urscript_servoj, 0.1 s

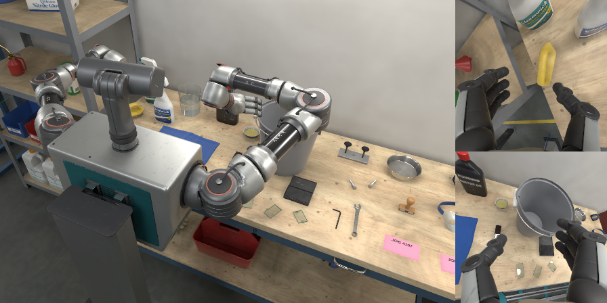R joints 104 25 -94 110 -126 98 -22, 598 -120 373, 72 -24 -65, 6 -91 40, 84, tips 0 -52 145, 23 51 147, 0 50 147, -23 50 147. L joints 78 55 -78 57 -117 65 -115, 727 577 212, 40 30 -87, -43 -77 -46, 75, tips 0 47 145, 23 -45 147, 0 -45 146, -23 -45 147. Torso joints 878. Base. Camera -516 -531 1213, 69 30 -66, 41 -91 2
servoj([1.8182, 0.4423, -1.6381, 1.9265, -2.1907, 1.7139, -0.3805]) # right
rq_move(85) # right
set_thumb([0.000, -0.052, 0.145]) # right
set_index([0.023, 0.051, 0.147]) # right
set_middle([0.000, 0.050, 0.147]) # right
set_ring([-0.023, 0.050, 0.147]) # right
servoj([1.3576, 0.9582, -1.3596, 1.0030, -2.0421, 1.1370, -2.0130]) # left
rq_move(104) # left
set_thumb([0.000, 0.047, 0.145]) # left
set_index([0.023, -0.045, 0.147]) # left
set_middle([0.000, -0.045, 0.146]) # left
set_ring([-0.023, -0.045, 0.147]) # left
set_torso([0.878])
set_base([0.000, 0.000, 0.0000])

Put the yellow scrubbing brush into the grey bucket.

servoj([1.8182, 0.4439, -1.6382, 1.9281, -2.1911, 1.7134, -0.3801]) # right
rq_move(84) # right
set_ring([-0.023, 0.051, 0.147]) # right
servoj([1.3054, 0.9244, -1.3628, 0.9416, -2.0454, 1.0638, -2.0196]) # left
rq_move(103) # left
set_middle([0.000, -0.045, 0.147]) # left
set_base([0.000, 0.000, 0.0005])
